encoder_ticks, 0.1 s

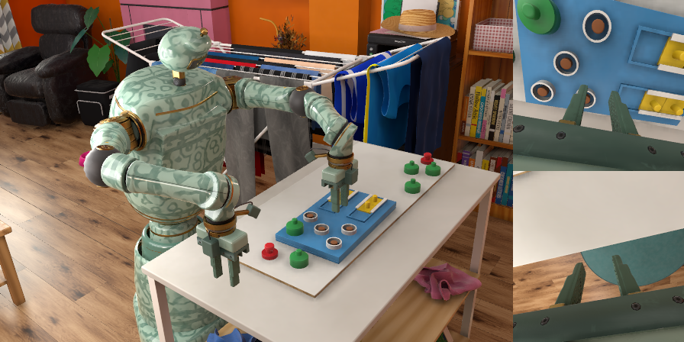R joints 119 43 -108 65 -110 104 -102, 643 -360 106, 0 0 -100, 100 0 0, 41. L joints 110 4 -95 46 131 -108 76, 668 67 95, 0 0 -100, 0 100 0, 32. Torso joints 186. Base. Camera 1310 -976 786, -61 67 -43, 76 65 -6
3398,2534,822,2786,795,3227,889,41,3301,2094,962,2567,3539,818,2913,32,186,0,0,2048

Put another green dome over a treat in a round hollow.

3397,2535,822,2784,796,3226,887,41,3301,2091,961,2564,3540,817,2913,32,186,1,-1,2016
